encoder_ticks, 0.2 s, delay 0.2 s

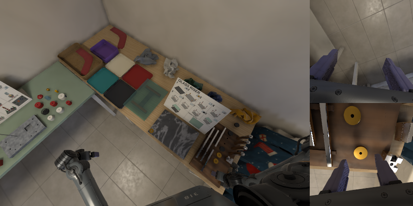R joints 10 70 -121 109 24 -37 -54, -53 -371 84, 0 0 -100, -65 -76 0, 54. L joints -14 -5 24 108 16 -93 -41, 305 396 163, 0 0 -100, 0 100 0, 94. Torso joints 637. Base. Head -17 68. Camera 215 -17 986, 37 -11 -92, -30 -96 0
2164,2850,669,3287,2324,1630,1434,54,1890,1987,2319,3273,2234,991,1585,94,637,0,0,2048,1852,2816

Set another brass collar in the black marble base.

2165,2842,673,3275,2315,1632,1443,54,1890,1987,2319,3273,2234,991,1585,94,637,0,0,2048,1852,2816
